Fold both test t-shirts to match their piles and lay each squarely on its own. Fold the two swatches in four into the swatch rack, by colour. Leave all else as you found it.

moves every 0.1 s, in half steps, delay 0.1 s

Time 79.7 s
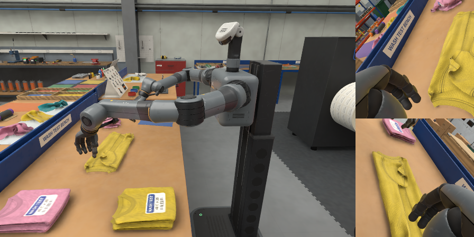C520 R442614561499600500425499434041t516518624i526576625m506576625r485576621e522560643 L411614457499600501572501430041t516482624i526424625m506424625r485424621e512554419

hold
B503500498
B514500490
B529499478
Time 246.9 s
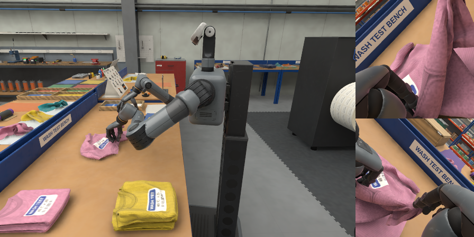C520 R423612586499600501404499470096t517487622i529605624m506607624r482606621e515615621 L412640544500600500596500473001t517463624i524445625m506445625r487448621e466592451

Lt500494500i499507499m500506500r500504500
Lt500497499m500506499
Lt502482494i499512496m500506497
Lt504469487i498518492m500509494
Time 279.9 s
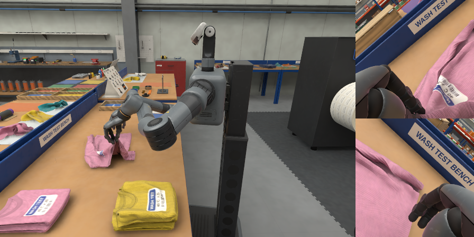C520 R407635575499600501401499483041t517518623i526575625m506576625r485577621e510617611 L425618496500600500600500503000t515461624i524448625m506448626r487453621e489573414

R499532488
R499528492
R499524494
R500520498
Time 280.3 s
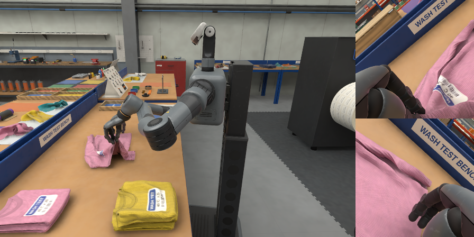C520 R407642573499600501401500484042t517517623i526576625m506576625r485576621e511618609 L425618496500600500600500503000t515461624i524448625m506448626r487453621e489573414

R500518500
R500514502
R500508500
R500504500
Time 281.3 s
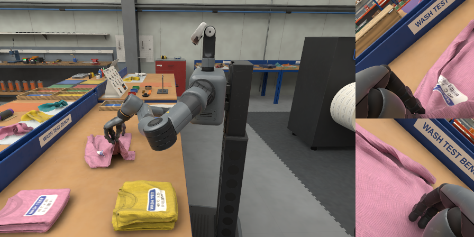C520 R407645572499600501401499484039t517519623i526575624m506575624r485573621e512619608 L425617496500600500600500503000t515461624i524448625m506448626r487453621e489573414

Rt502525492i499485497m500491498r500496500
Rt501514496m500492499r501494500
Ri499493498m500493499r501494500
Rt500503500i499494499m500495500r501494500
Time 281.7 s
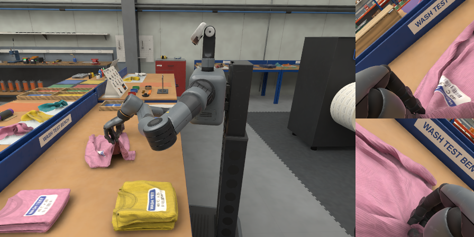C520 R407646572499600501401499484001t518545617i525561622m506565622r486567621e512619608 L425618496500600500600500503000t515461624i524448625m506448626r487453621e489573414

Rt501504499i499492498m500496500r500495500
Rt500503499i499493498r500496500
Rt501510496i499489497m500495499r500496500
Rm500495499
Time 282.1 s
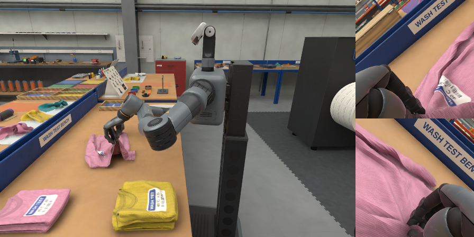C520 R407646572499600501401499484000t518545618i525560623m506561623r486561621e512619608 L425617496500600500600500503000t515461624i524448625m506448626r487453621e489573414

Rt502515494i499486495m500494498
Rt502517492i499484494m500493497r500498500
Rt502517492m500492498r500498500
Rt502517492i499483494
Rt502518491m500492497r500498500
Rt503519491i499482493m500491496r500498500
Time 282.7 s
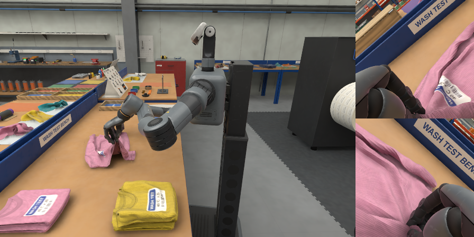C520 R407646572499600501401499484000t518545619i525560624m506559624r487556621e512619608 L425617496500600500600500503000t515461624i524448625m506448626r487453621e489573414

Rr500498500
Rt503520491i498482493
hold
Ri498481492r500499500
Rt503520490i498480492m500490496
hold
Rr500499500
hold
Rt503521490m500490496
R502498500t503521489 L500500496
R504490500 L499498488
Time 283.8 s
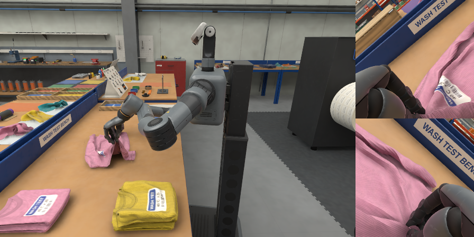C520 R407645572499600501401499484000t518545620i525560625m506559625r487553621e512619608 L425617496500600500600500503000t515461624i524448625m506448626r487453621e489573414

R504476500t503522489i498479491m500489495r500499500 L500496478
R506460499 L501492470e522466482
R510452497 L499490468e524458480
R514452499 L499490470e523464484
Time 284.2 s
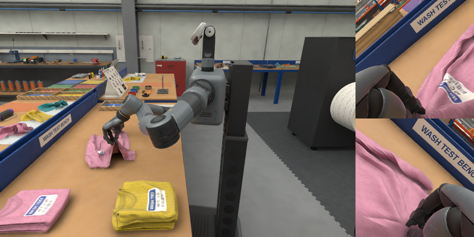C520 R408639572499600501401499484000t518546620i525560625m506559625r487552621e511618609 L425616491500600500600500503000t515461624i524448625m506448626r487453621e494566410

R514454499 L497488474500500498500
R514454499502504498500 L498486478
R516454498502506496500 L500486482500502496500
R520454498500506496500 L502486482
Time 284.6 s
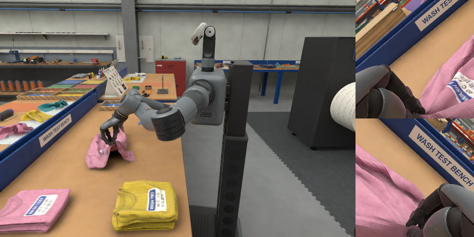C520 R411630572499600501401500486000t518546620i525560625m506559625r487552621e510618609 L425614486500600500600500502000t515461624i524448625m506448626r487453621e497561409

R522456500500506496500 L502484482500502498500
R522458500 L504482483500502496500
R522458498500504496500 L505480485
R522458498500506496500 L507480485500500496500
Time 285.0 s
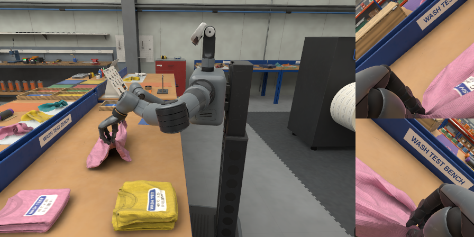C520 R415621572502600501401502489000t518546620i525560625m506558625r487552621e508617609 L425611482503600500600497501000t515461624i524448625m506448626r487453621e500554407

R524458498502506496500 L507480487e518474494
R528458499502506496500 L509478487500502498500e520500494
R528456499502506496500 L509478491500502496500e515530490
R528456499 L509478491e511552493
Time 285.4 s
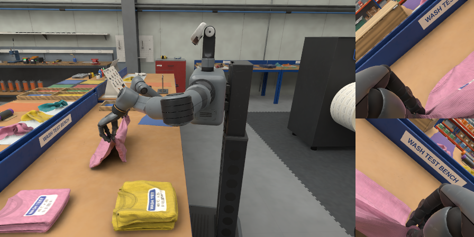C520 R421612571504600501400504494000t518546620i525560625m506558625r487552621e506616608 L427606479505600500600495500000t515461624i524448625m506448626r487453621e504550406

R528458499500504498500 L509476493500502498500e506586499
R530462499500506496500 L510476495500502496500e499628510
R528466497500506496500 L509478493500500496500e492634525
R522476498 L510484495e489612533
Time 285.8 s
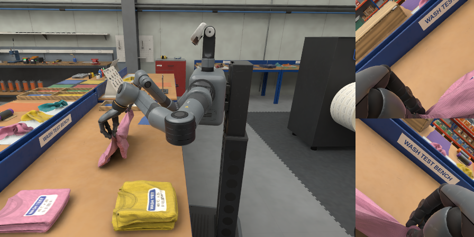C520 R427603571506600501400506498000t518546620i525560625m506558625r487552621e503615607 L429601478507600500600493499000t515462624i524448625m506448626r487453621e505568406

R514484499502502498500 L506490497e489574529
L502494502498500498500e491532515
hold
hold
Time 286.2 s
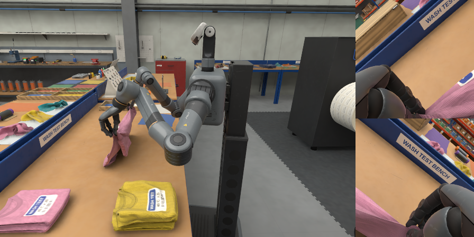C520 R430599571508600501400508500000t518546620i525560625m506558625r487552621e502614606 L430599477508600500600492499000t515462624i524448625m506448626r487453621e504585412

hold
hold
hold
hold
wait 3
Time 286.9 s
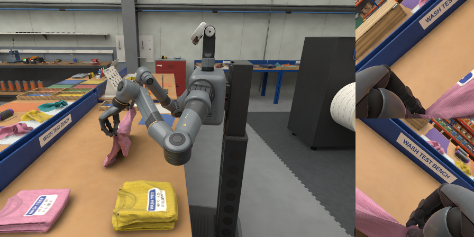C520 R430599571508600501400508500000t518546620i525560625m506558625r487552621e502614606 L430599477509600500600491499000t515462624i524448625m506448626r487453621e504585412

hold
R500500502
R498500502 L496500502 B499500501
R494500503 L492500503 B497500502
R490498505 L490500503 B495500504
R490498505500502500500 L488498505500502500500 B493500505
R488498505 L485498507 B492500507
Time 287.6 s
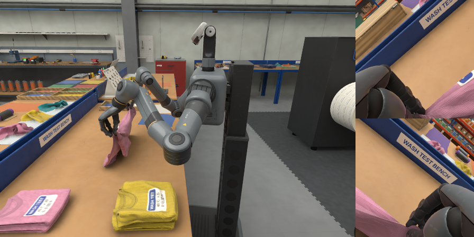C520 R430599571508600501400508499000t518546620i525560625m506558625r487552621e502614606 L430599477509600500600491500000t515462624i524448625m506448626r487453621e504584412

R485500509 L479500510 B491500508
R481500514500502500500 L473500512502502502500 B489500509
R479500516500504500500 L471500514 B487500509
R479498518 L469498516500504500500 B486500510
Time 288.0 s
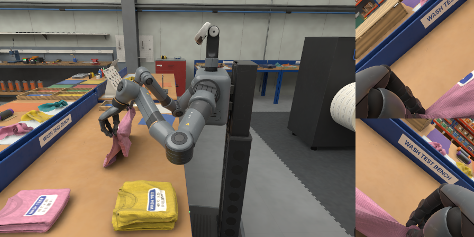C520 R429599570508600502400508499000t518546620i525560625m506558625r487552621e503612605 L430599475509600500600491500000t515462624i524448625m506448626r487453621e506584412

R479498517500504502500 L467498518 B486500510
R475500519 L465498520500504500500 B485500511
R473502523500504500500 L461500522500504502500 B484500512
R475500523500504500500 L461500522500504502500 B484500512
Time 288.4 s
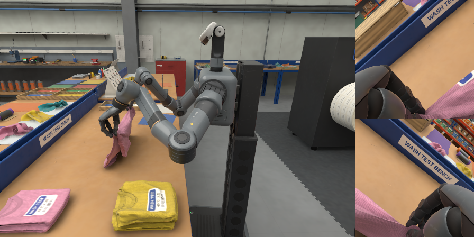C520 R429599569508600502400508498000t518546620i525560625m506558625r487552621e505611603 L431599475509600500600491501000t515462624i524448625m506448626r487453621e508583413

R477498523500504502500 L463498521500504502500 B484500512
R477498525500506502500 L461498525500504500500 B484500512
R476500524500506500500 L460500525500504500500 B484500512
R476500522500504500500 L462500524500504500500 B484500511
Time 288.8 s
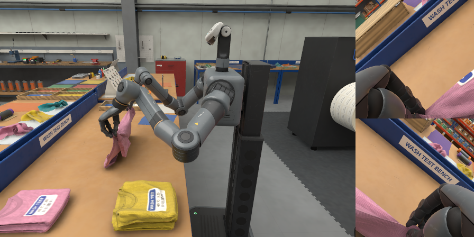C520 R429599568507600502400507498000t518546620i525560625m506558625r487552621e508609602 L431599474509600500600491501000t515462624i524448625m506448626r487453621e511583415

R478500524500504500500 L464500524502506502500 B485500511
R480498524500504500500 L468498522 B486500510
R482500522500504500500 L468500521500504500500 B487500509
R483500520500504500500 L469500521500504500500 B488500508
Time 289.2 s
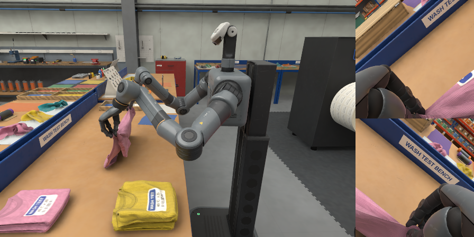C520 R429599568508600501400508498000t518546620i525560625m506558625r487552621e510607601 L431599474509600501600491501000t515462624i524448625m506448626r487453621e514584418

R485500520500504502500 L473500521500504502500 B490500508
R487500517 L477500517 B491500507
R491500516500502500500 L483498513500502500500 B493500505
R493500514500504500500 L485500513500504500500 B495500503
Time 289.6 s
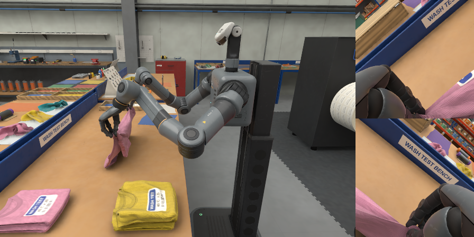C520 R430599569507600501400507498000t518546620i525560625m506558625r487552621e512606600 L431599475508600500600492501000t515462624i524448625m506448626r487453621e516583421

R497500512 L489500513 B497500502
R499500510 L493500510 B498500501
R500500508 L496500506
R502500506500502500500 L498500506500502500500
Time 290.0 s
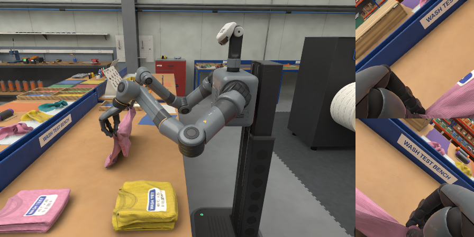C520 R430599570507600501400507499000t518546620i525560625m506558625r487552621e514606600 L431599476509600500600491500000t515462624i524448625m506448626r487453621e516583422

hold
hold
hold
hold
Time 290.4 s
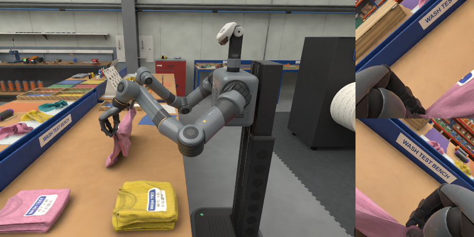C520 R430599571507600501400507500000t518546620i525560625m506558625r487552621e514606601 L430599477509600500600491499000t515462624i524448625m506448626r487453621e515583423

hold
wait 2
Re501490524
Re499472556
R500498500e500458572
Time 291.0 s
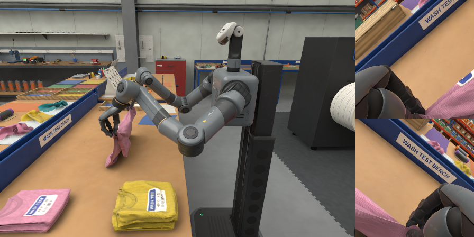C520 R430599571507600501400507500000t518546620i525560625m506558625r487552621e514605603 L430599477509600500600491499000t515462624i524448625m506448626r487453621e515583423

R500498500e500448574
Re502442572
Re502438566 L500500498
Re502432560
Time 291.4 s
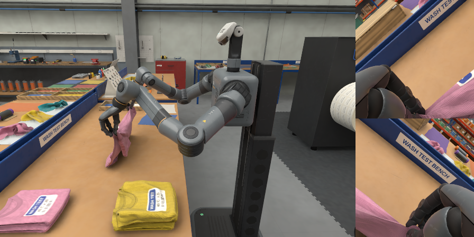C520 R430599571507600502400507500000t518546620i525560625m506558625r487552621e514594618 L430599477509600500600491499000t515462624i524448625m506448626r487453621e515583423

Re503426554
Re503424546
Re504422540
Re504424532
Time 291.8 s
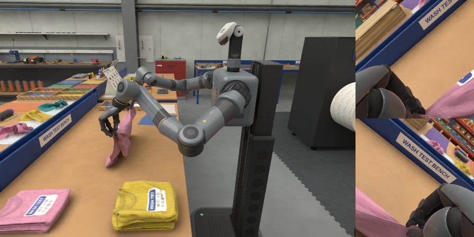C520 R430599571508600502400508500000t518546620i525560625m506558625r487552621e514579630 L430599477509600500600491499000t515462624i524448625m506448626r487453621e515583423

Re503442520
hold
hold
hold
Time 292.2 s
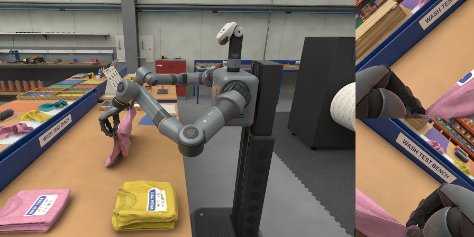C520 R430599571508600501400508500000t518546620i525560625m506558625r487552621e515567634 L430599477509600500600491499000t515462624i524448625m506448626r487453621e515583423

hold
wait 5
R512492503 L510492499500500498500
R524484503500500498500 L520484497
R536474506500500494500 L532474494500500496500
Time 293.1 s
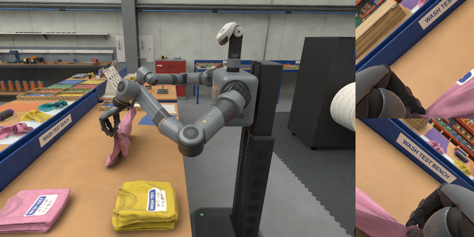C520 R432598571508600501400508500000t518546620i525560625m506558625r487552621e515567635 L431598477509600500600491498000t515462624i524448625m506448626r487453621e515583422

R544468507498500492500 L541466488498500494500
R546464507498502494500 L543466489498500494500
R546464507500502494500 L543466491500502492500
R544462507500500492500 L541466492500502492500
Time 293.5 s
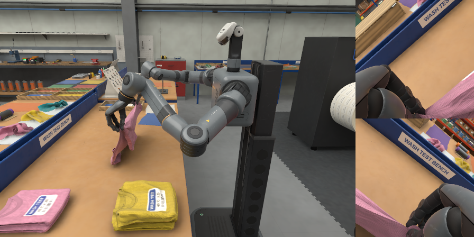C520 R441591572512599500401512501000t518546620i525560625m506558625r487552621e519564638 L440591475513599500599487498000t515462624i524448625m506448626r487453621e517581419

R544462507500500492500 L539462492498500494500e507470480
R544462505500502492500 L541462492498500494500e510456475
R544462505500502492500 L542462495500500492500e512452475
R542462503500500492500 L540460496500500492500e514450475
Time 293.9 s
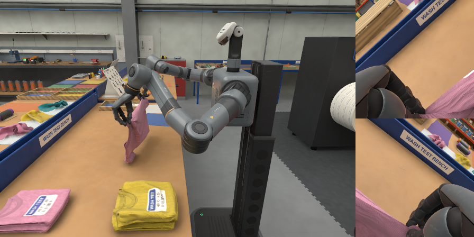C520 R451583573517599500401517501000t518546620i525560625m506558625r487552621e522559641 L449583473517598499598483498000t515462624i524448625m506448626r487453621e520575415

R540462502500500492500 L540460494500500492500e516446475
R538462500500500494500 L540460496500500492500e515448479
R538460498500500494500 L540460496500500494500e517450481
R538458498498500492500e506478502 L538460496498500494500e521438481
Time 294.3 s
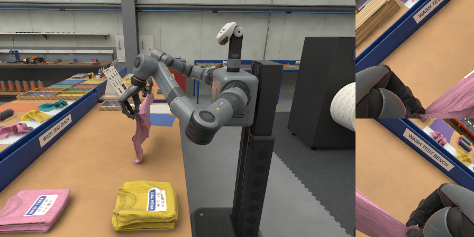C520 R460575573521598501402521501000t518546620i525560625m506558625r487552621e525555643 L458575473522597500597478498000t515462624i524448625m506448626r487453621e523565410

R540458498498500492500e508472502 L538460496498500492500e523436481
R538456498500500494500 L538456496500500492500e521442489
R536458500500500492500e506468500 L538454494500500492500e525446489
R534454498500500492500e510458501 L536450496500500494500e520448493
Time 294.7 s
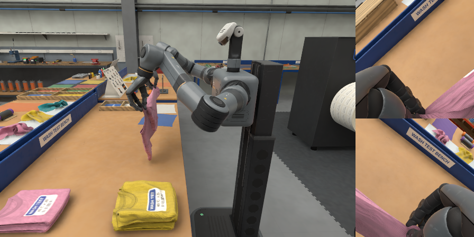C520 R468566573526597500403526501000t518546620i525560625m506558625r487552621e526550644 L467566472527596499596473498000t515461624i524448625m506448626r487453621e528552406

R536456498500500492500e510462501 L536452496500500494500e522450495
R536456498500500494500e514460501 L536454498500500492500e518460497
R534456500500500494500e516462501 L534456498500500492500e514464501
R528462500498500494500e510474499 L526464498e514468501
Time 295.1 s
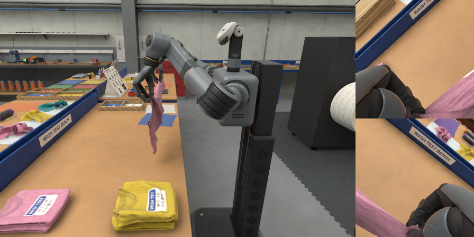C520 R477556572531595501405531501000t518546620i525560625m506558625r487552621e530539644 L476555472532595499595468497000t515461624i524448625m506448626r487453621e533540405

R520472499e508480498 L520472497500500496500e512476501
R510486501500500496500e506486500 L510484499
R502496502500500498500
hold
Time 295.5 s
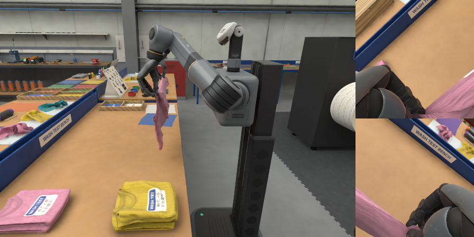C520 R480552572533594500406533501000t518546620i525560625m506558625r487552621e531536644 L479551471534594499594466497000t515461624i524448625m506448626r487453621e535537405

hold
hold
hold
hold
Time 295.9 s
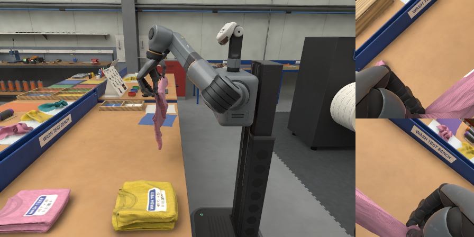C520 R480552572533594500406533501000t518546620i525560625m506558625r487552621e531536644 L478551471534594499594466497000t515461624i524448625m506448626r487453621e535537405

hold
hold
hold
hold
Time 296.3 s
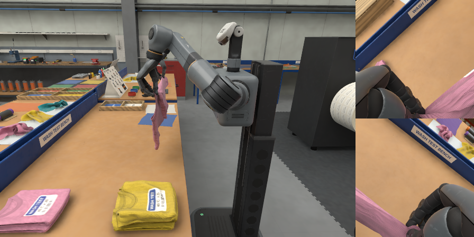C520 R480552572533594500406533501000t518546620i525560625m506558625r487552621e531536644 L478551471534594499594466497000t515461624i524448625m506448626r487453621e535537405

hold
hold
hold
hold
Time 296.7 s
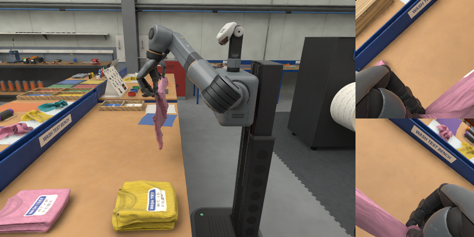C520 R480552572533594500406533501000t518546620i525560625m506558625r487552621e531536644 L478551471534594499594466497000t515461624i524448625m506448626r487453621e535537405

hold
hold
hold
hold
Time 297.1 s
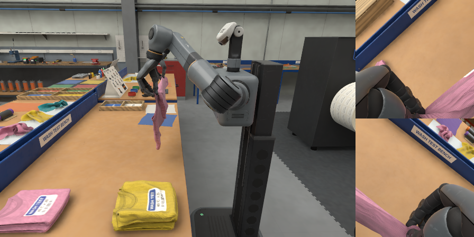C520 R480552572533594500406533501000t518546620i525560625m506558625r487552621e531536644 L478551471534594499594466497000t515461624i524448625m506448626r487453621e535537405

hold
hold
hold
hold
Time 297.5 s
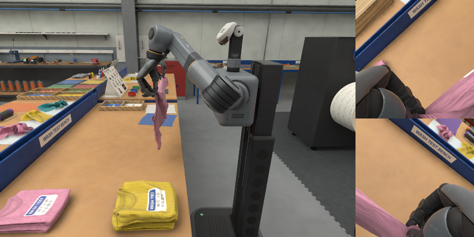C520 R480552572533594500406533501000t518546620i525560625m506558625r487552621e531536644 L478551471534594499594466497000t515461624i524448625m506448626r487453621e535537405

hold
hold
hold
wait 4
R500514500 L500512500
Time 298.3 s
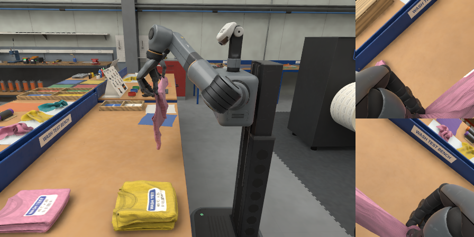C520 R480552572533594500406533501000t518546620i525560625m506558625r487552621e531536644 L478551471534594499594466497000t515461624i524448625m506448626r487453621e535537405

R498530500 L498528502500500502500
R492546500500500502500 L494544504
R486558501500500504500 L490556503500500504500
R482560501500500504500 L486560501
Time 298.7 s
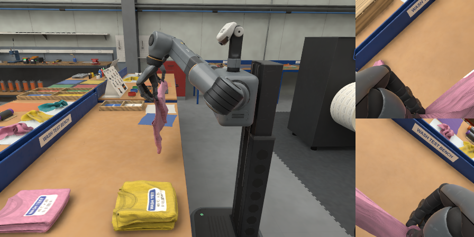C520 R479560572532595500405532501000t518546620i525560625m506558625r487552621e533538645 L477558472533594500594467497000t515461624i524448625m506448626r487453621e536538404

R482556501500500504500 L482558501500500504500
R480550501500500504500 L478556503500500504500
R476548501502500504500 L474552502500500504500
R468546500 L466546500500500504500
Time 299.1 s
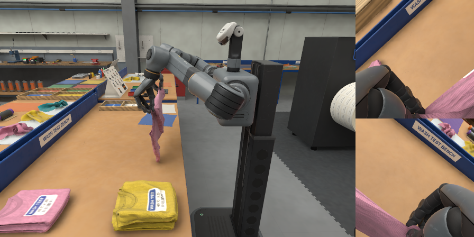C520 R474571572530595500405530501000t518546620i525560625m506558625r487552621e534541646 L473571472531595499595469498000t515461624i524448625m506448626r487453621e537541403

R460544502500500504500 L460544500
R452540503 L454544501500500504500
R450540503500500504500 L452544503
R448538503 L450540503500500504500
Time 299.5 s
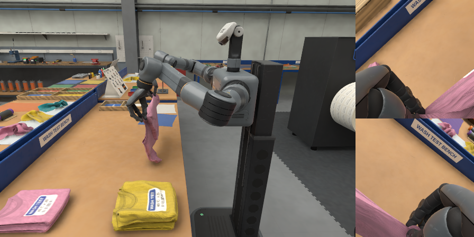C520 R465581573528596500404528501000t518546620i525560625m506558625r487552621e530547645 L464580473529596499596471497000t515461624i524448625m506448626r487453621e533547404

R446538505500502504500 L450536503
R446540505 L448536503500500504500
R448542505500500504500 L448536503
R450540503 L450538503502500504500
